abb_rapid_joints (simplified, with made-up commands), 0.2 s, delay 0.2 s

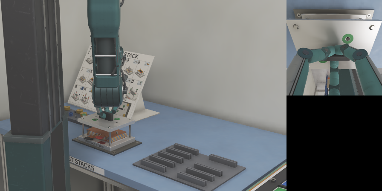R joints -98 8 103 13 -74 162, 0 392 105, -1 -3 -100, 46 -89 2, 5, tips 0 -6 149, 5 3 151, -18 11 152. Torso joints 832. Base. Camera 349 -1210 641, -13 95 -27, 99 14 0
MoveAbsJ [-97.9,7.7,103.0,13.3,-74.1,161.6], v10, fine, tool0;
g_MoveTo 5.3;
Set_thumb [0.0,-5.8,148.7];
Set_index [5.1,2.9,151.1];
Set_middle [-18.4,10.6,151.7];
Set_torso [832.5];
Set_base [0.0,0.0,0.0];

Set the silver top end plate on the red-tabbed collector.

MoveAbsJ [-97.8,6.9,100.1,13.6,-70.5,160.7], v60, fine, tool0;
g_MoveTo 34.3;
Set_thumb [0.0,18.9,130.0];
Set_index [-29.8,-17.0,114.2];
Set_middle [20.5,-11.3,119.7];
